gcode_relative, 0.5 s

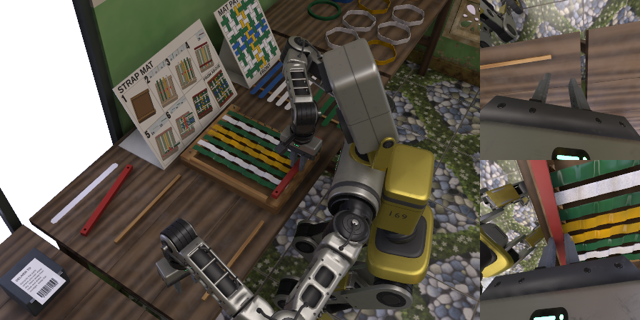R 228 -64 75, 0 0 -100, 97 -26 0, 17. L 383 412 106, 0 -1 -100, 60 80 0, 36. Base. Camera 83 900 1206, 21 -62 -76, -95 -32 0

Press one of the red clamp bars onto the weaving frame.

T1 G91 G1 X-0.2 Y0.2 Z-6.2 A0.0 B0.0 C0.0 S0.0
